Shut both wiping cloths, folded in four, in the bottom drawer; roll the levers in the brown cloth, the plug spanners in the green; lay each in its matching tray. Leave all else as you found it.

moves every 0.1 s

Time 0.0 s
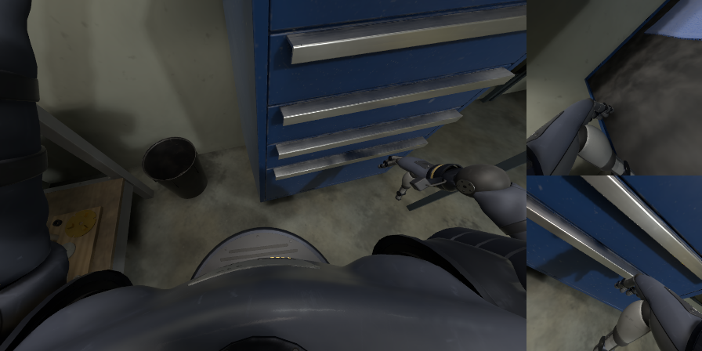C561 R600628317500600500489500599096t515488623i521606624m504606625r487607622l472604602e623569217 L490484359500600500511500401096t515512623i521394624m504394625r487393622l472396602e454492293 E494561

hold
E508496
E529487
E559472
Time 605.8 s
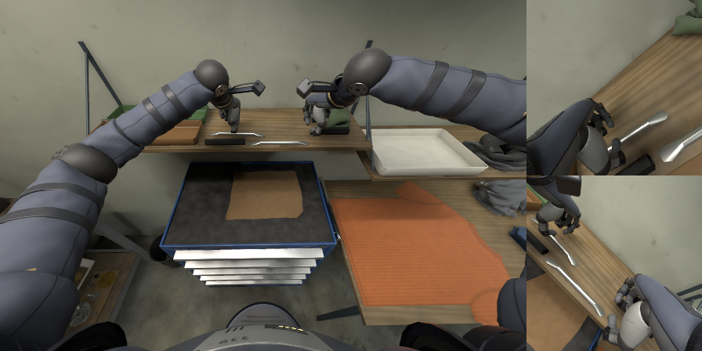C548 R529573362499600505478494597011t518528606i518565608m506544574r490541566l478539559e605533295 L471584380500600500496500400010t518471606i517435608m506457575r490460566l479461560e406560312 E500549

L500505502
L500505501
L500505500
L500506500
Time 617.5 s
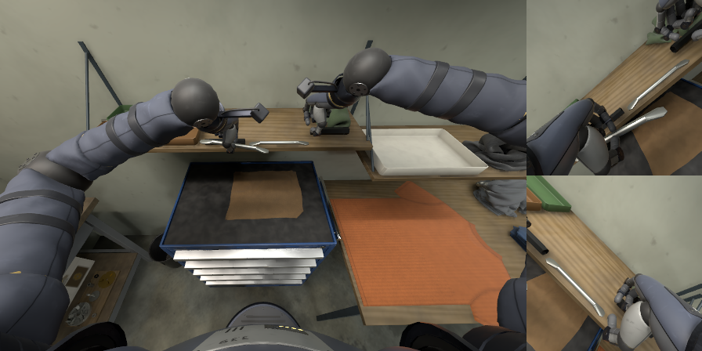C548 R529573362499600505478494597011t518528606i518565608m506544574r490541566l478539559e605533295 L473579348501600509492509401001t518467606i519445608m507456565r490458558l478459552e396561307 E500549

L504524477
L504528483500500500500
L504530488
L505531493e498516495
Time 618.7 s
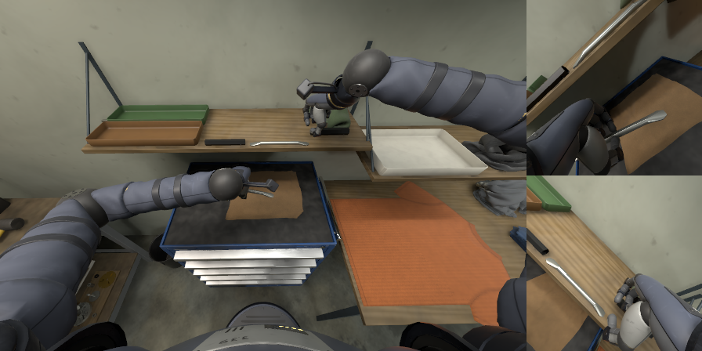C548 R529573362499600505478495597011t518528606i518565608m506544574r490541566l478539559e605533295 L479621341500600509495509401001t517467607i519445608m507456565r490458558l478459552e397582300 E500549

L508532503500499500500e508513498
L509531507500499500500e510512500
L510529511500498500500e513512501
L511528514e515511501
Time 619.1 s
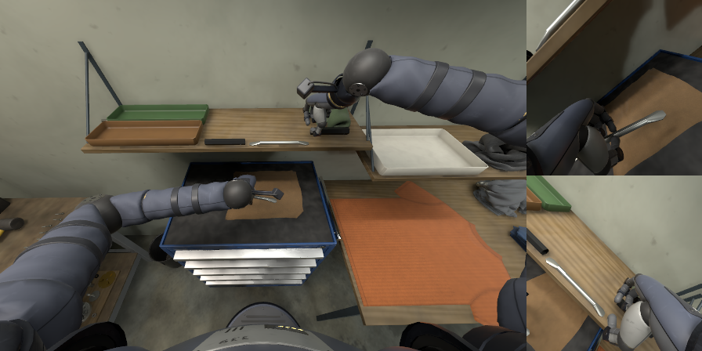C548 R529573362499600505478494597011t518528606i518565608m506544574r490541566l478539559e605533295 L483634344500600509497509400001t517467607i519445608m507456565r490458558l478459552e402588300 E500549

L511526517500499500500e515510502
L511525519500498500500e517509503
L511523521499498500500e518508504
R496500501499501500500 L510521523e518506504
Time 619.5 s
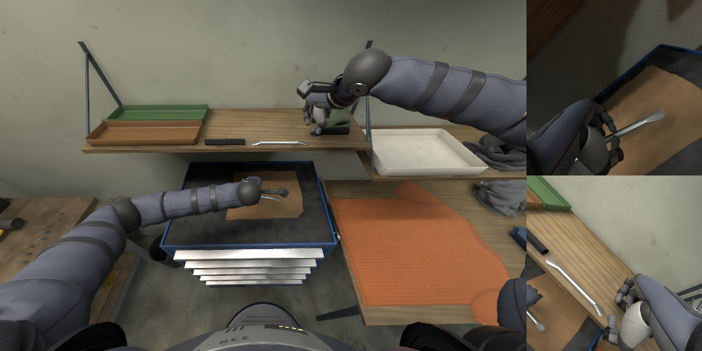C548 R529573362499600505479495598011t518528606i518565608m506544574r490541566l478539559e605533295 L488645353499600507499507400002t517467607i519445608m507456565r490458558l478459552e409592301 E500549

R492501502499502500500 L509520524499499499500e518505504
R487501503499503499500 L509518527499499499500e520502505
R484502503499505499500 L509516529499499500500e522500507
R481502504499506500500 L509513530498500500500
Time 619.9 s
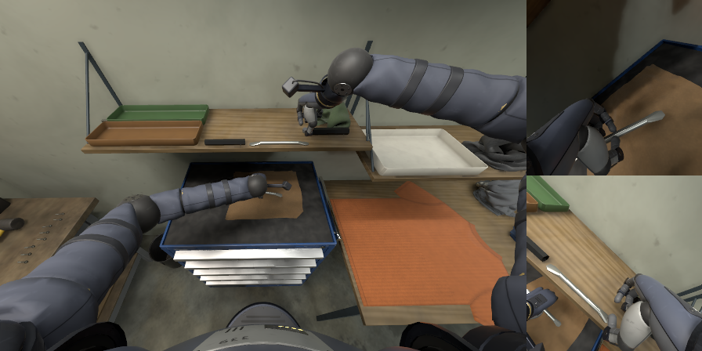C548 R523574364500600504484496599011t518528606i518565608m506544574r490541566l478539559e600532299 L492653365500600505500505400002t517467607i519445608m507456565r490458558l478459552e418593304 E500549

R480503505498506500500 L508512531
R479504504498506500500 L507511531499500499500
R480507504499506499500 L506512529498500500500
R482510503499505499500 L504513526498500500500
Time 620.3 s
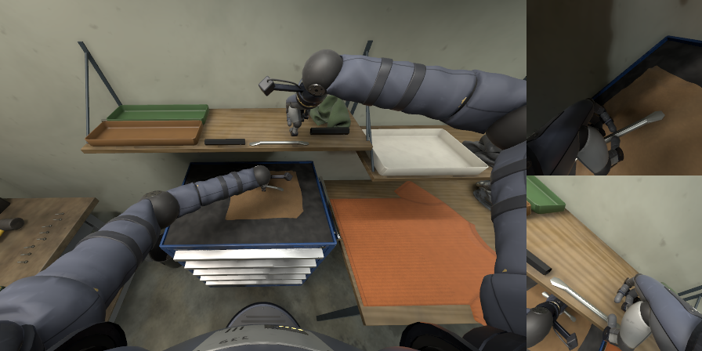C548 R515576366501600501493499600011t518528606i518565608m506544574r490541566l478539559e591531305 L495659378500600501500501400002t517467607i519445608m507456565r490458558l478459552e429593306 E500549

R484513502499505500500 L503514522
R487514501499504500500 L502514517499500500500
R490513500500503500500 L501511511
R493510500500503500500 L500506506t500498498
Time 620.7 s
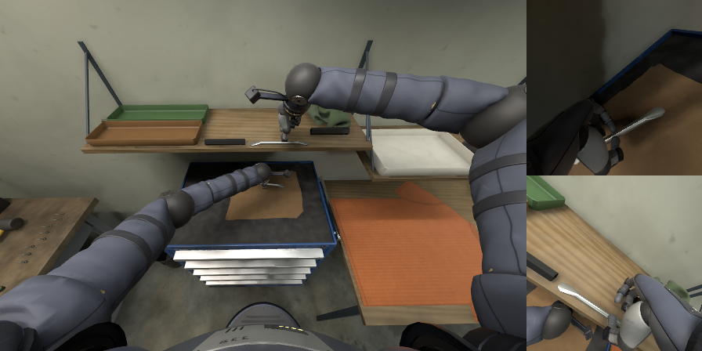C548 R509582366501600500499500600011t518528606i518565608m506544574r490541566l478539559e585533308 L496665384499600500500500400002t517467607i519445608m507456565r490458558l478459552e438593306 E500549

R495508500e494500503
R497505500500501500500
hold
hold
hold
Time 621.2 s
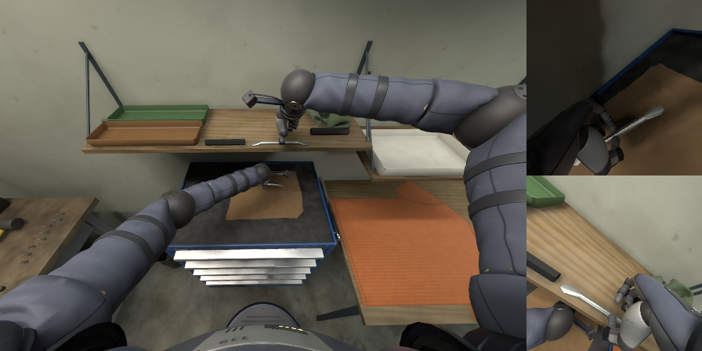C548 R508584367501600500500500600011t518528606i518565608m506544574r490541566l478539559e583533310 L496666384500600500500500400002t517467607i519445608m507456565r490458558l478459552e439593306 E500549

R500501499t500501500i500499500 L501500500
R499503499 L500501500
R499506499 L500503500
R499508499 L500504500500499499500
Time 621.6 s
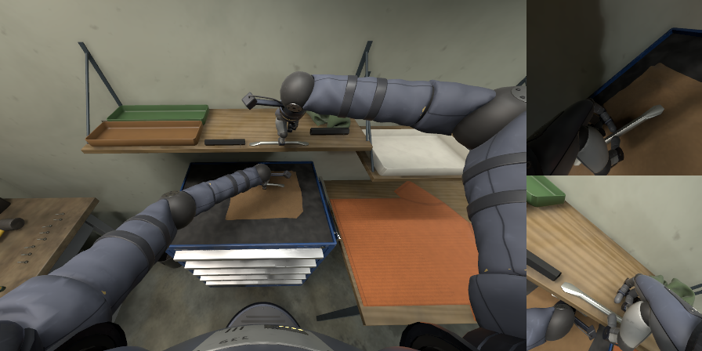C548 R508586366501600500500500600010t518529607i518565608m506543574r490541566l478539559e583534310 L496666384500600500500500400002t517467607i519445608m507456565r490458558l478459552e440593306 E500549

R499509499500500501500 L500505500
R499508499 L500505500
R499506499 L501503500
R499505499 L500502500
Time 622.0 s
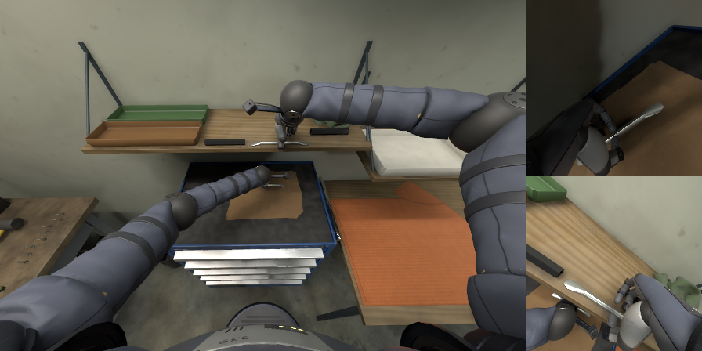C548 R508589366500600500500500600010t518529607i518565608m506543574r490541566l478539559e583536310 L496669384501600500501500400002t517467607i519445608m507456565r490458558l478459552e441594306 E500549

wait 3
L500499500
hold
hold
R500500500
hold
R500501500
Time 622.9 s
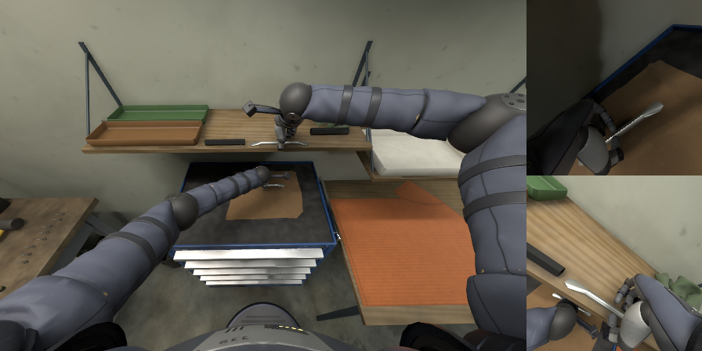C548 R508590366500600500500500600010t518529607i518565608m506543574r490541566l478539559e583537310 L496669385500600500501500400002t517467607i519445608m507456565r490458558l478459552e441594306 E500549

R500502499
hold
R500501500
R500501500
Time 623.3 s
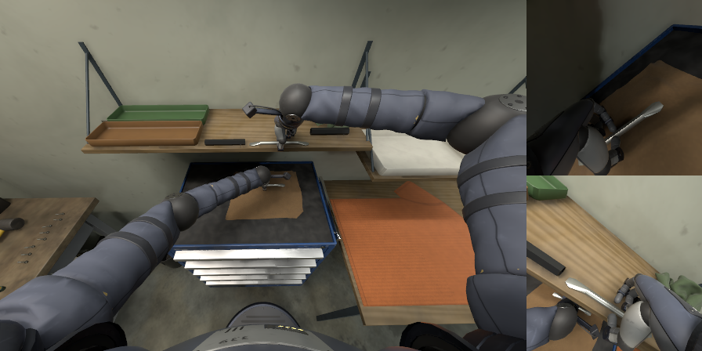C548 R508590366500600500500500600010t518529607i518565608m506543574r490541566l478539559e583537310 L496669385500600500501500400002t517467607i519445608m507456565r490458558l478459552e441594306 E500549

hold
R500501499
Lt500497497i501503498
hold
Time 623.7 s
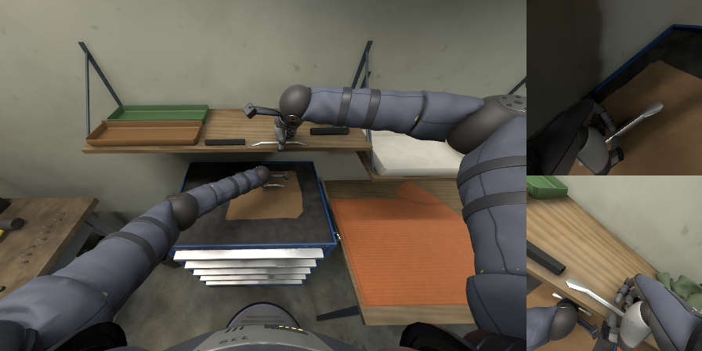C548 R508591366500600500500500600010t518529607i518564608m506543574r490541566l478539559e583537310 L496669385500600500501500400002t517467607i519445608m507456565r490458558l478459552e441594306 E500549

hold
hold
Rt499504500i500495500
hold
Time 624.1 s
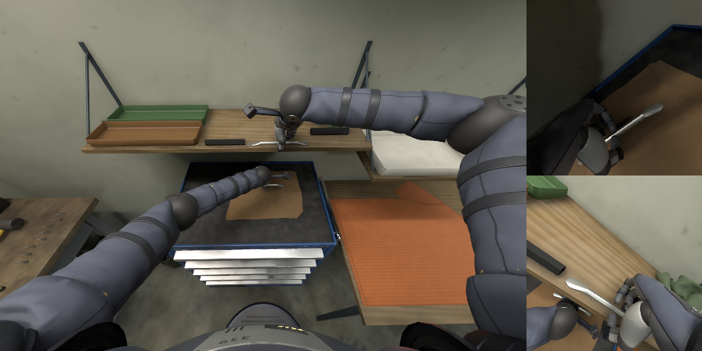C548 R508591366500600500500500600009t518530607i518563608m506543574r490541566l478539559e583537310 L496669385500600500501500400001t518466606i519444608m507456565r490458558l478459552e441594306 E500549

Rt500504500
Ri500495501
Rt500502500
R500501500t500497500i501495500
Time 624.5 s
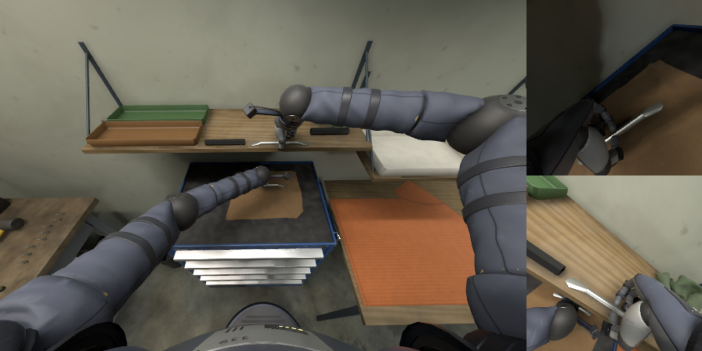C548 R508591366500600500500500600002t517534607i518558608m506543574r490541566l478539559e583537310 L496669385500600500501500400001t518466606i519444608m507456565r490458558l478459552e441594306 E500549

Rt500499499i500499499
Rt501503498i501497498m500500498r500500498l501501499
Rm500500497r500500497l501501497
Ri500497499m500500497
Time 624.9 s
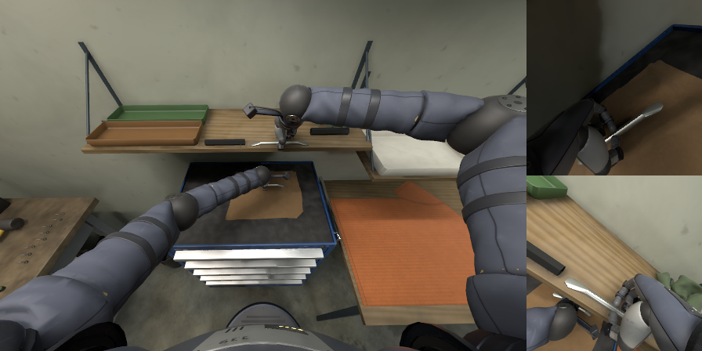C548 R508591366500600500500500600002t518533606i519557607m506544572r490541564l479540558e583537310 L496669385500600500501500400001t518466606i519444608m507456565r490458558l478459552e441594306 E500549

Rt500503499i500496499m500500497r500500497l500500498
Rm500500497r500500497l500500498
Rt500503499m500500497l500500498
Rm500500497r500500497l500501498
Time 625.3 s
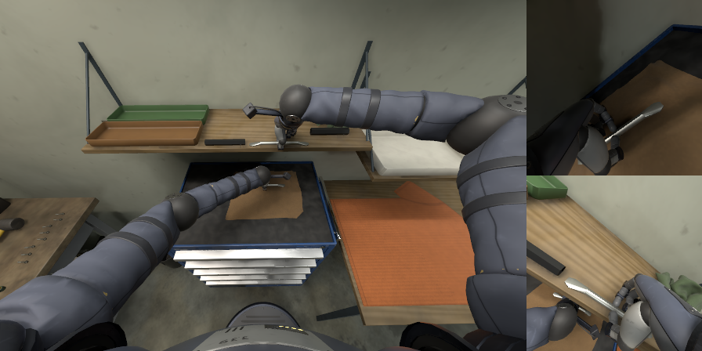C548 R508591366500600500500500600001t518534606i519556608m506544569r490540561l479540555e583537310 L496669385500600500501500400001t518466606i519444608m507456565r490458558l478459552e441594306 E500549

hold
Rm500500497r500501498l500501498
Lt499499499i500505497
hold
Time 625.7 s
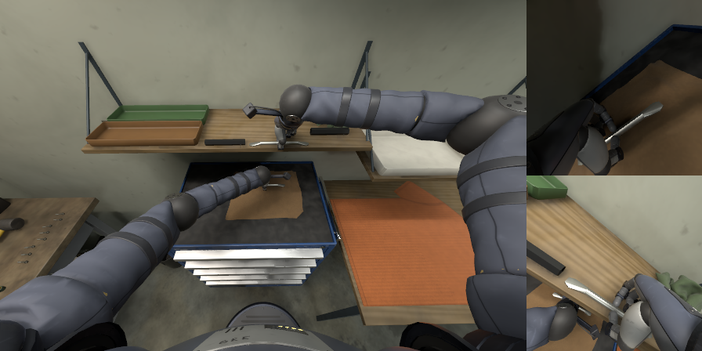C548 R508591366500600500500500600001t518534606i519556608m506544565r490541558l478541552e583537310 L496669385500600500501500400001t517466607i518444608m507456565r490458558l478459552e441594306 E500549

Rm500501499r499501499
hold
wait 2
L500500500
L499501500
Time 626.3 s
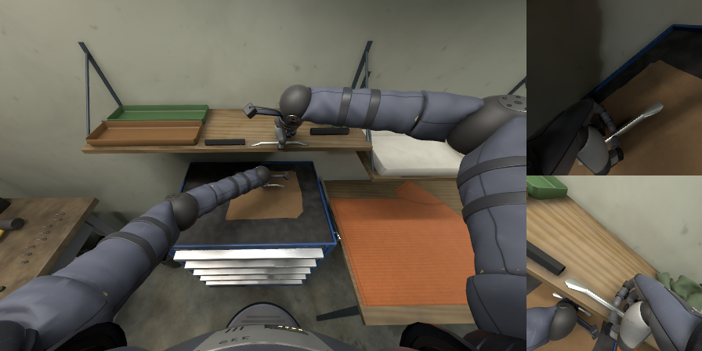C548 R508591366500600500500500600001t518534606i519556608m506545564r490542558l478541552e583537310 L496669385500600500501500400002t517467607i519444608m507456565r490458558l478459552e441594306 E500549

L499502500
L499502500
hold
hold
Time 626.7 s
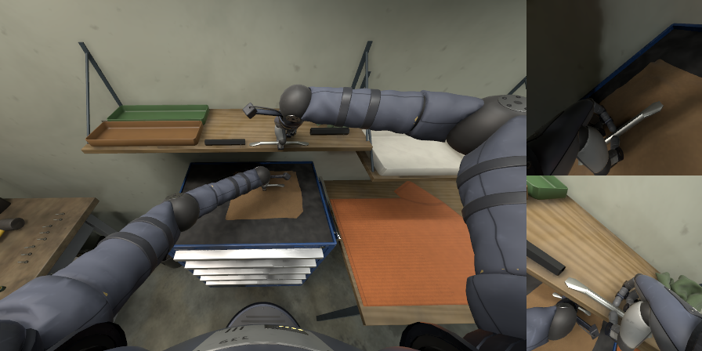C548 R508591366500600500500500600001t518534606i519556608m506545564r490542558l478541552e583537310 L496670385501600500501500400001t517467607i519444608m507456565r490458558l478459552e442594306 E500549

hold
Lt500499499i500502499
Lt500500501i500501500
Lt500502500i500498500
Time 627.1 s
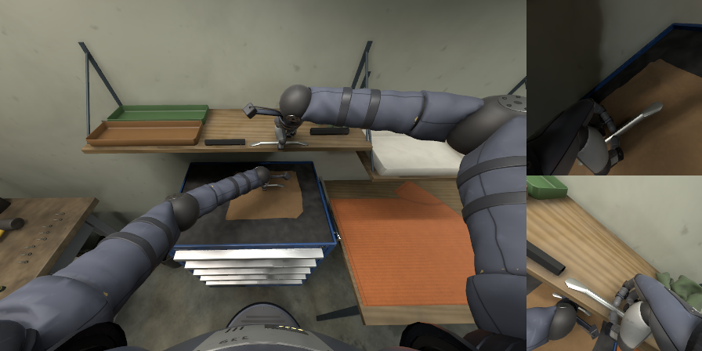C548 R508591366500600500500500600001t518534606i519556608m506545564r490542558l478541552e583537310 L496670385500600500501500400002t517467607i519444608m507456565r490458558l478459552e442594306 E500549

Lt500504501i500497500
Lt500505501i499495500
Lt500507501i499490500m500500502r500500502l500500502
Lt500505500i499491500m500501506r500500503
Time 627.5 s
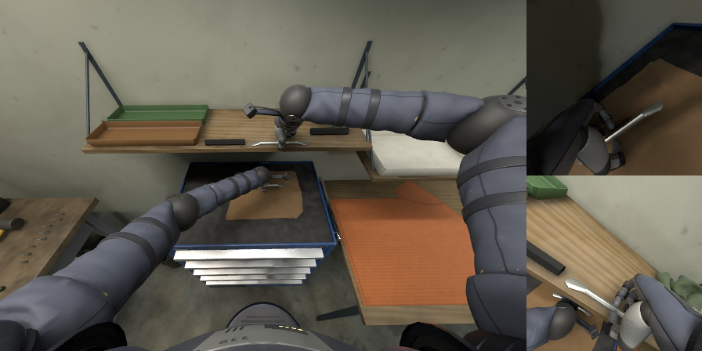C548 R508591366500600500500500600001t518534606i519556608m506545564r490542558l478541552e583537310 L496670385500600500501500400013t517474608i518436608m507456566r490458559l478459553e442595305 E500549

L500500500t500502499m500500506r500500504l500501505
Lm500500506r500502506
Lm500500504r500502504l500500503
L500500500r500501503l500500502
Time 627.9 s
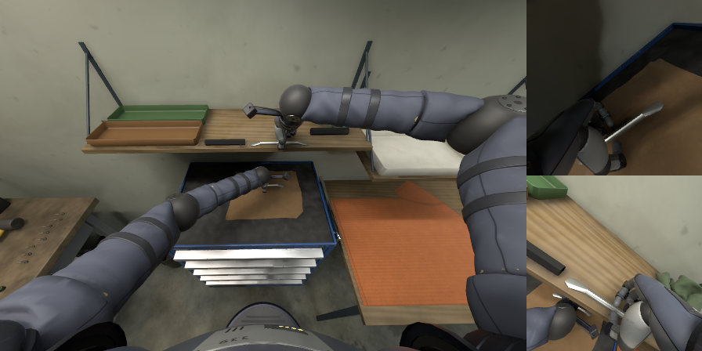C548 R508591366500600500500500600001t518534606i519556608m506545564r490542558l478541552e583537310 L496670385500600500501500400015t517474607i517432608m507456573r490460564l478460558e442595305 E500549

Ll501500501
Lr500500501
Lm500500501l501501501
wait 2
L499494500
L498487499501501500500
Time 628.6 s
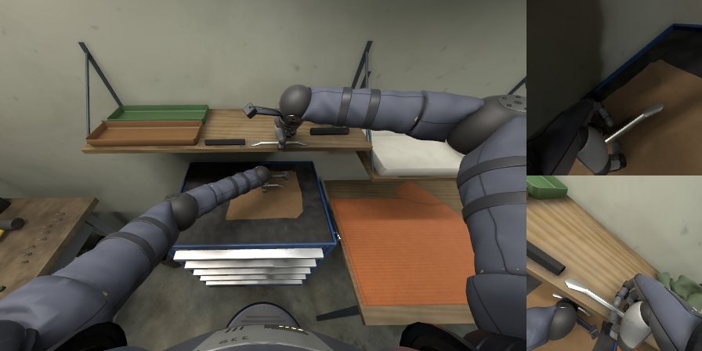C548 R508591366500600500500500600001t518534606i519556608m506545564r490542558l478541552e583537310 L495668385500600500501500400015t517474607i517432608m507457574r490460566l479461559e441594306 E500549

L495481499502502500500e480492506
L490479500502503500500e476491506
L481480501503505500500
L473484502503506500500
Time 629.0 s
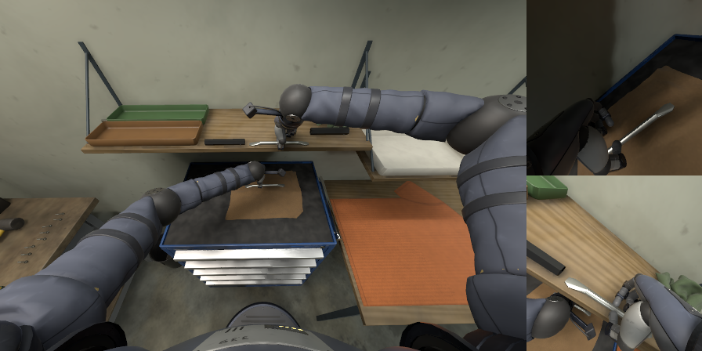C548 R508591366500600500500500600001t518534606i519556608m506545564r490542558l478541552e583537310 L489660385500600505495505400015t517474607i517432608m507457574r490460566l479461559e430591307 E500549

L469489503503506500500
L468493503503506500500
R499500499 L467496503503506499500
R499497499 L466498505502506499500
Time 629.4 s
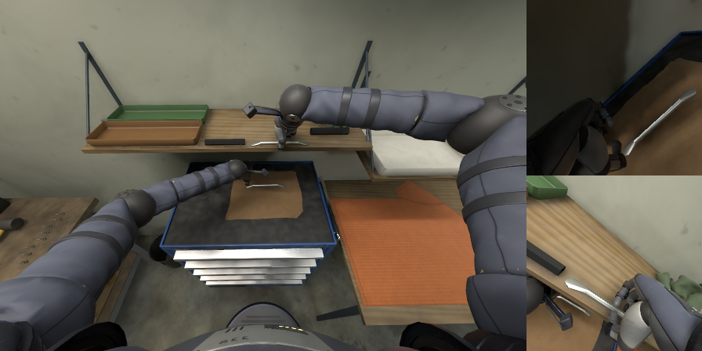C548 R507591366500600500500500600001t518534606i519556608m506545564r490542558l478541552e583537310 L475657387501600509486509401015t517474607i517432608m507457574r490460566l479461559e416590305 E500549

R499494499 L466500506501506500500e474492495
R499491500t499504498i501495497 L467500506501506500500e477490496
R500489500 L468500507501506500500
R501488500 L469499508501506500500
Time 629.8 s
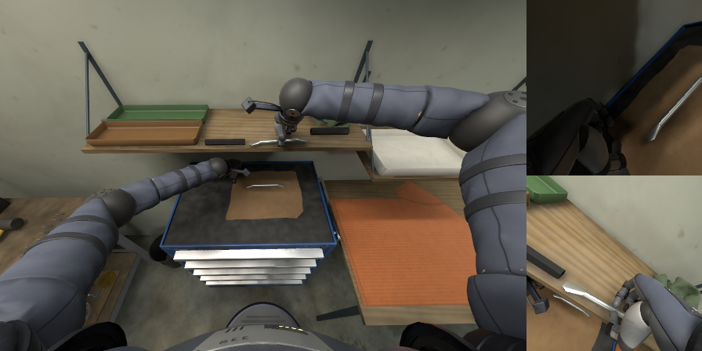C548 R507587366500600500500500600001t517534606i519556608m506545564r490542558l478541552e583536310 L462657390502599510477511403015t517474607i517432608m507457574r490460566l479461559e406587303 E500549

R501489500 L471499508501505499500
R501489501 L473500507500504499500
R500491500 L478501505500503500500
R500494500 L484500504501503500500
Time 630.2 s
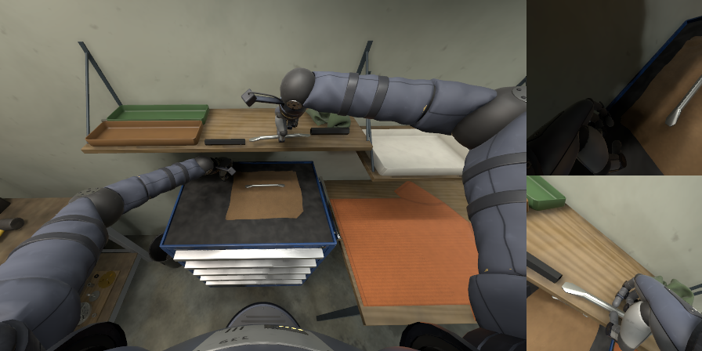C548 R508583366500600500500500600001t517534606i519556608m506545564r490542558l478541552e583534310 L451657393503599511471511405015t517474607i517432608m507457574r490460566l479461559e401584302 E500549

R500497500 L491499502
L497499501
hold
hold
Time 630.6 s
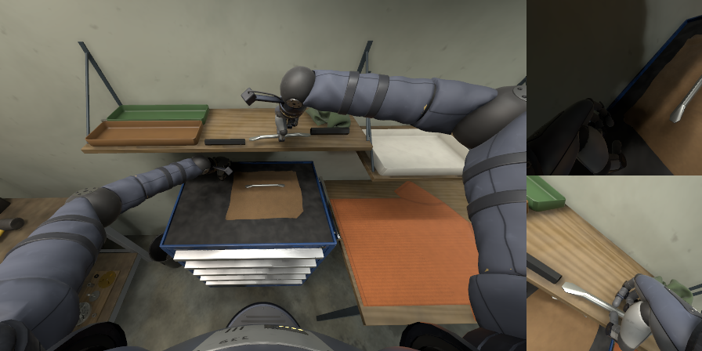C548 R508583366500600500500500600001t517534606i519556608m506545564r490542558l478541552e583534310 L449657393504599511471512405015t517474607i517432608m507457574r490460566l479461559e400583301 E500549

hold
hold
hold
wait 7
R500493496501500501500
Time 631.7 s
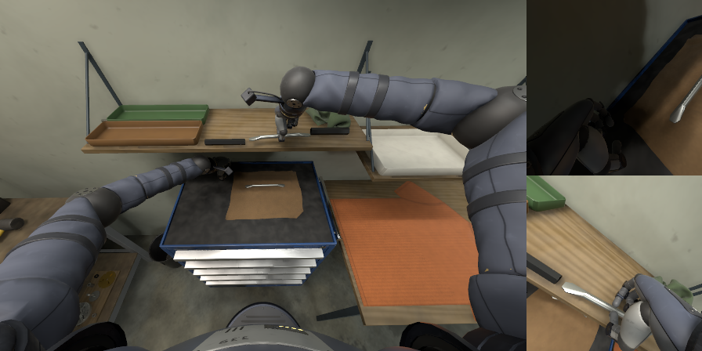C548 R508583366500600500500500600001t517534606i519556608m506545564r490542558l478541552e583534310 L450657393504599511471512405015t517474607i517432608m507457574r490460566l479461559e400583301 E500549

R501488492501500502500
R502486485502500503500
R503488478503500504500
R504492471503499504500e519495489
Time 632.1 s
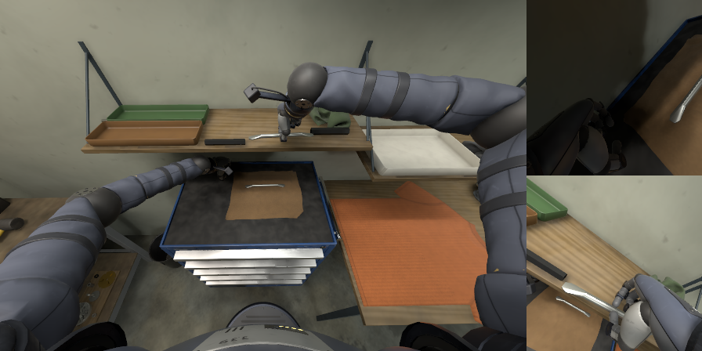C548 R508578359495600504500496600001t517534606i519556608m506545564r490542558l478541552e587532307 L450657393504599511471512405015t517474607i517432608m507457574r490460566l479461559e400583301 E500549

R505497467503499503500
R504504466503498502500
R503510468503498502500
R501519473502499502500t501504499
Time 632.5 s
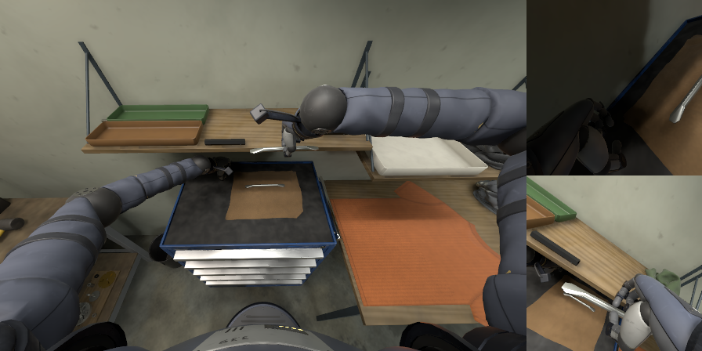C548 R509580345491599509498491600001t517534606i519556608m506545564r490542558l478541552e594533303 L449657393504599511471512405015t517474607i517432608m507457574r490460566l479461559e400583302 E500549

R501527480501499501500
R500532487e503512501
R500534491500499499500
R499534495
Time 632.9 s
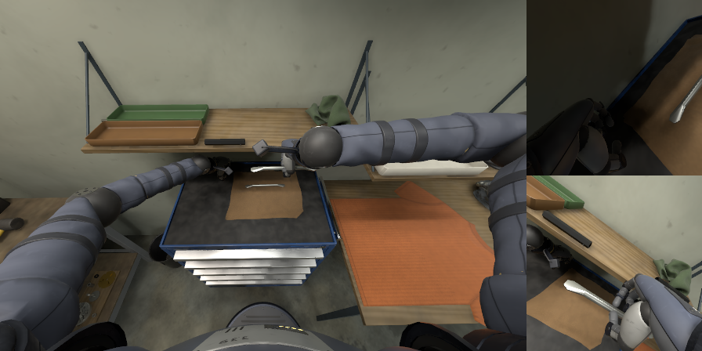C548 R510594340491599509496490599001t517534607i519556608m506545564r490542558l478541552e596539303 L449657393504599511471512405015t517474607i517432608m507457574r490460566l479461559e400583301 E500549

R499534498
R498533500
R498533500
R497533500e496517504
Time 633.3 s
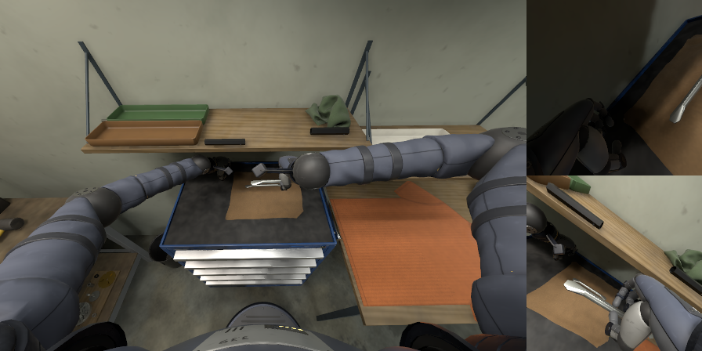C548 R509609340491599509496491600001t517534607i519556608m506545564r490542558l478541552e594548305 L449657393504599511471512405015t517474607i517432608m507457574r490460566l479461559e400583301 E500549

R496533500e494517504 Le500497502
R496533500e495520503
R496533500e492520503
R496533503e491519503
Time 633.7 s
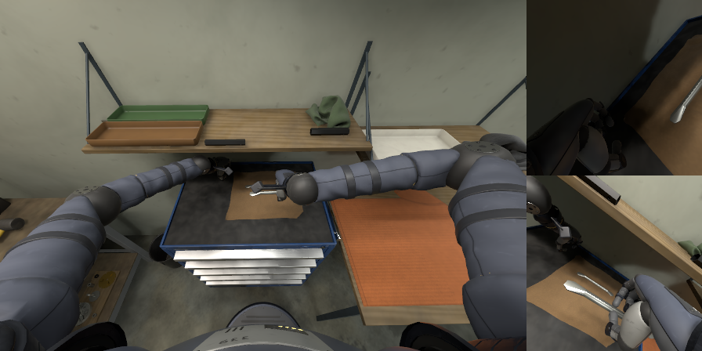C548 R507624340491599509496491600001t517534607i519556608m506545564r490542558l478541552e591556307 L449657393504599512471512405015t517474607i517432608m507457574r490460566l479461559e400582302 E500549

R496532506e490518503
R495531509e491519502
R495530512500501501500e490518502
R494527516499501501500e489514503
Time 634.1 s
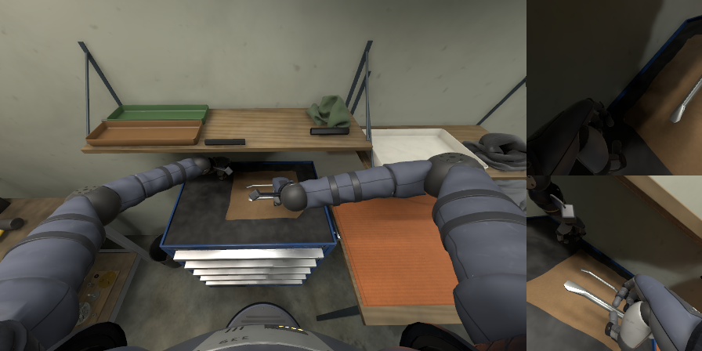C548 R505637345491599509497491600001t517534607i519556608m506545564r490542558l478541552e587564308 L449657393504599511471512405015t517474607i517432608m507457574r490460566l479461559e400582302 E500549

R494525519e487514503
R494525520e486514503
R494525521500501500500e485513503
R494523523499501500500e483511504
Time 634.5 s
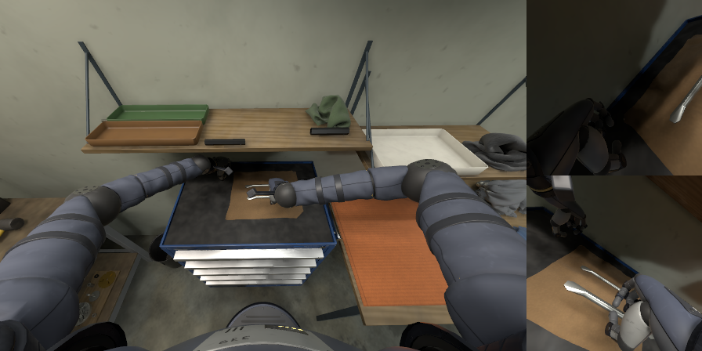C548 R502649354491599507498492600001t517534607i519556608m506545564r490542558l478541552e581570309 L449657393504599511471512405015t517474607i517432608m507457574r490460566l479461559e400583302 E500549

R495520525499500500500e483509504
R495518527498500500500e483507504
R494515529498500500500e481506504
R494514529498500500500e480506504
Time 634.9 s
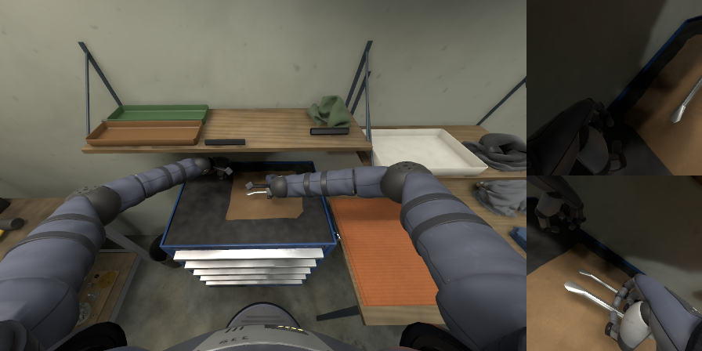C548 R500657366491600504498496600001t517534607i519556608m506545564r490542558l478541552e573573311 L449657393504599511471512405015t517474607i517432608m507457574r490460566l479461559e400583302 E500549

R494515528498500500500e477508504
R494515526498500500500e477508503
R495515523498500500500e478508501
R497513517e482507500
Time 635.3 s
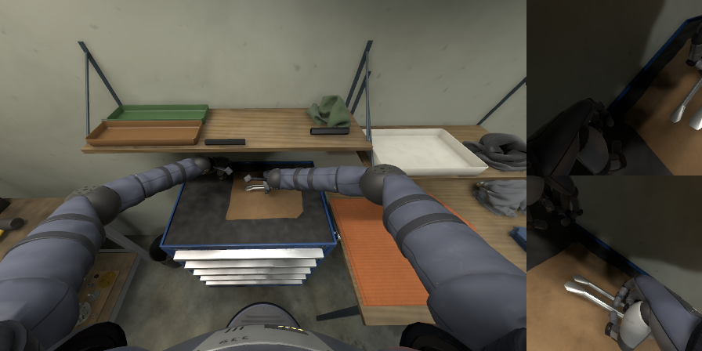C548 R498664377491600500498500600001t517534607i519556608m506545564r490542558l478541552e563577312 L449657393504599511471512405015t517474607i517432608m507457574r490460566l479461559e400582302 E500549

R498509512499500500500
R499504507
R500500502
hold
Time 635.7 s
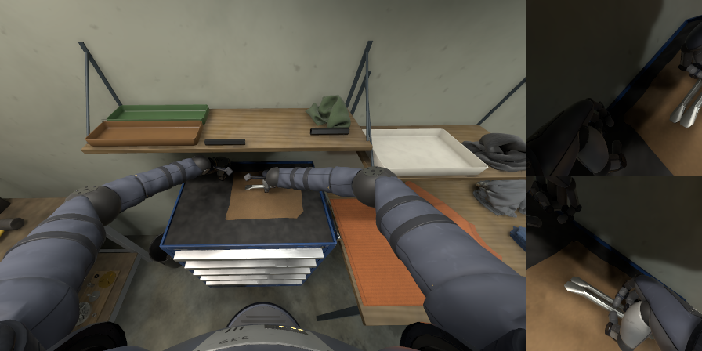C548 R497666379491600499498500600001t517534607i519556608m506545564r490542558l478541552e559578312 L449657393504599511471512405015t517474607i517432608m507457574r490460566l479461559e400583302 E500549

hold
hold
R500500500
R500501500
R500502500
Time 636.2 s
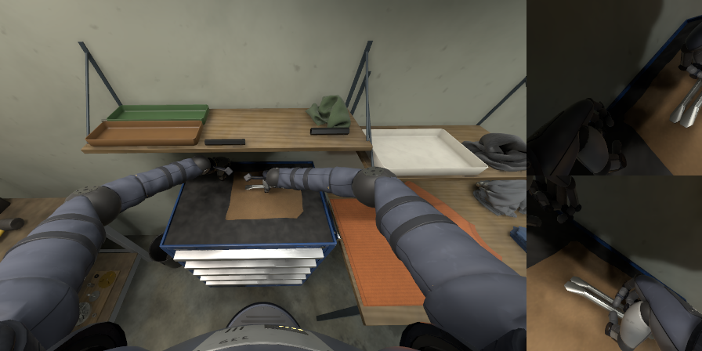C548 R497666379491600500498500600001t517534607i519556608m506545564r490542558l478541552e559579312 L450657393504599511471512405015t517474607i517432608m507457574r490460566l479461559e400582302 E500549

R500503500
R500503500
R500503501
R499503501501500501500
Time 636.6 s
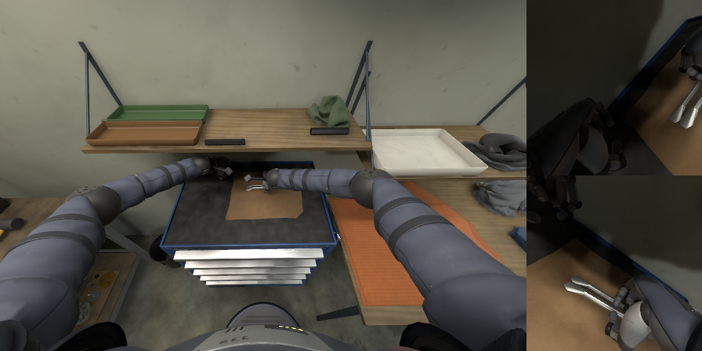C548 R497668380491600500498500600001t517534607i519556608m506545564r490542558l478541552e558580312 L449657393504599511471512405015t517474607i517432608m507457574r490460566l479461559e400583302 E500549

R499503500
hold
R501501500
hold
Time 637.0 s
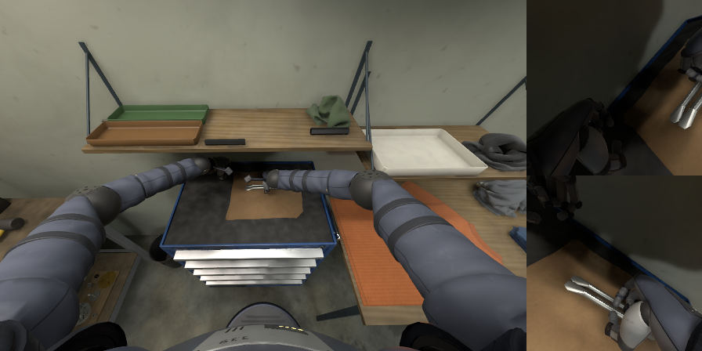C548 R497668380490600501498499600001t518534607i519556607m506545564r490542558l478541552e558580312 L449657393504599512471512405015t517474607i517432608m507457574r490460566l479461559e400583302 E500549

R500501501
hold
hold
hold
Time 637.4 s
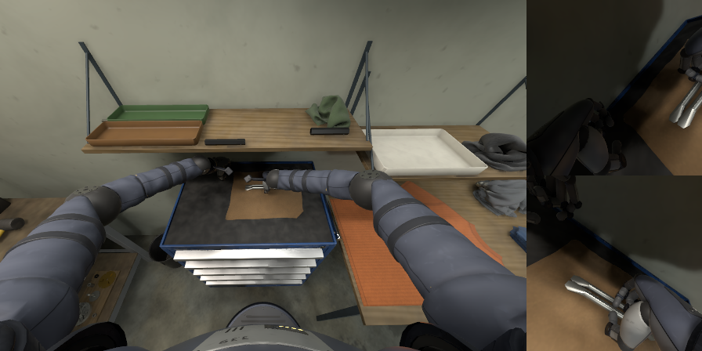C548 R497668380490600501498499600001t518534607i519556607m506545564r490542558l478541552e558581312 L449657393504599512471512405015t517474607i517432608m507457574r490460566l479461559e400583302 E500549

R500502500t500502499i500498500
Rt500501500i500500501
Rt500499500i500502500
Rt500497500i499504500
